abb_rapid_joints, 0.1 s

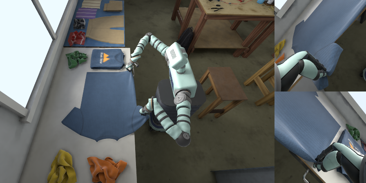R joints 84 78 -62 124 -136 94 -141, 495 -213 852, -26 0 -97, 97 1 -26, 0, tips 13 29 105, 18 40 105, 4 42 106. L joints 58 98 -30 141 118 -98 94, 388 270 887, -34 0 -94, -94 -1 34, 0, tips 11 -30 105, 18 -37 104, 3 -39 105. Torso joints 130. Base. Camera 544 705 1932, -8 -53 -85, -100 6 6
T_ROB_R: MoveAbsJ [84.1,78.1,-62.5,124.1,-135.6,93.8,-140.6], vmax, fine, tool0;
T_ROB_R: g_MoveTo 0.0;
T_ROB_R: Set_thumb [12.6,28.7,105.1];
T_ROB_R: Set_index [18.0,40.4,104.9];
T_ROB_R: Set_middle [4.1,41.7,105.6];
T_ROB_L: MoveAbsJ [58.1,98.0,-29.7,141.1,117.5,-97.5,94.4], vmax, fine, tool0;
T_ROB_L: g_MoveTo 0.0;
T_ROB_L: Set_thumb [11.3,-29.6,104.7];
T_ROB_L: Set_index [17.9,-37.5,103.9];
T_ROB_L: Set_middle [3.3,-38.9,105.1];
Set_torso [130.0];
Set_base [0.0,0.0,0.0];

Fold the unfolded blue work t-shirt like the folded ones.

T_ROB_R: MoveAbsJ [84.3,78.0,-62.6,124.1,-135.5,94.2,-140.7], vmax, fine, tool0;
T_ROB_R: Set_thumb [17.4,66.3,83.7];
T_ROB_R: Set_index [14.1,16.6,90.0];
T_ROB_R: Set_middle [4.2,28.4,97.6];
T_ROB_L: MoveAbsJ [58.2,98.0,-29.8,141.0,117.9,-97.7,94.3], vmax, fine, tool0;
T_ROB_L: Set_thumb [17.8,-65.7,84.1];
T_ROB_L: Set_index [13.9,-15.3,89.9];
T_ROB_L: Set_middle [4.8,-27.3,97.9];
Set_base [0.0,0.2,0.0];
